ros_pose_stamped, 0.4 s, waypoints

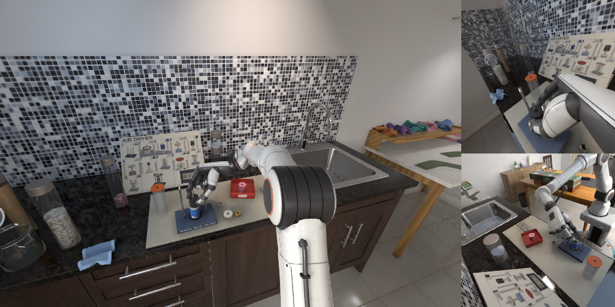R 638 140 117, -41 59 -70, 82 58 0, 18, tips 21 39 176, 21 93 178, 10 64 89, -14 60 80, -31 60 72. Camera 31 135 618, 86 -20 -46, -23 -97 0
pose: {position: {x: 0.6379, y: 0.1402, z: 0.1171}, orientation: {x: -0.423, y: -0.818, z: -0.180, w: 0.345}}
gripper: {position: 0.0178}
thumb: {thumb_x: 0.0210, thumb_y: 0.0395, thumb_z: 0.1763}
index: {index_x: 0.0213, index_y: 0.0930, index_z: 0.1779}
middle: {middle_x: 0.0095, middle_y: 0.0641, middle_z: 0.0889}
ring: {ring_x: -0.0142, ring_y: 0.0602, ring_z: 0.0798}
little: {little_x: -0.0312, little_y: 0.0598, little_z: 0.0725}

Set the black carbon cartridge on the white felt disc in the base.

pose: {position: {x: 0.6385, y: 0.1401, z: 0.1141}, orientation: {x: -0.424, y: -0.818, z: -0.180, w: 0.345}}
gripper: {position: 0.0000}
thumb: {thumb_x: 0.0217, thumb_y: 0.0515, thumb_z: 0.1734}
index: {index_x: 0.0230, index_y: 0.0818, index_z: 0.1755}
middle: {middle_x: 0.0095, middle_y: 0.0641, middle_z: 0.0888}
ring: {ring_x: -0.0144, ring_y: 0.0605, ring_z: 0.0794}
little: {little_x: -0.0306, little_y: 0.0597, little_z: 0.0725}
